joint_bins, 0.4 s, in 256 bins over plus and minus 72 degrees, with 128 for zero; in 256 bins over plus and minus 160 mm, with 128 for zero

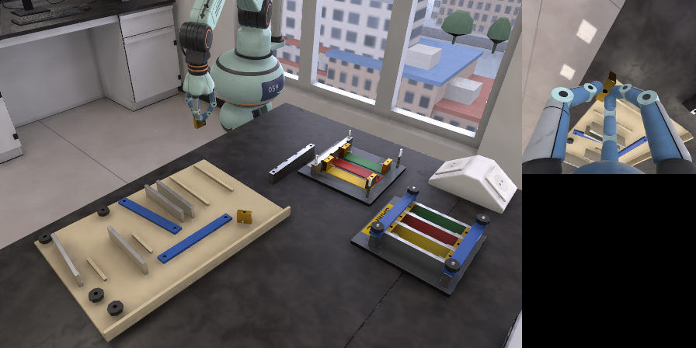R joints 64 45 76 0 60 -67, 248 -546 145, -7 1 -100, 100 4 -7, 8, tips 0 -19 147, 7 6 145, -6 6 145. Torso joints 322. Base. Camera 1143 -1282 733, -54 61 -58, 75 66 0

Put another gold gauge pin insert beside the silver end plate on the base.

128 128 128 128 128 128 0 128 128 128 128 128 128 128 128 128 128 127 178 128
